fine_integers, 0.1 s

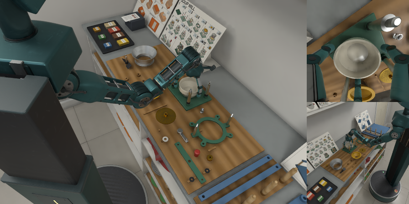R 463 -422 75, 0 0 -100, -91 41 -1, 128, tips 0 -73 153, 62 36 153, -63 36 153. Base. Camera -348 -338 864, 65 8 -76, 13 -99 0
46314,-42167,7488,-17080,26340,-76,12811,0,-7284,15281,6222,3592,15258,-6269,3620,15256,0,0,0

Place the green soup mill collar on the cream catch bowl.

46318,-42181,8974,-17078,26340,-80,12892,0,-7289,15207,6259,3609,15250,-6313,3641,15241,0,0,-5
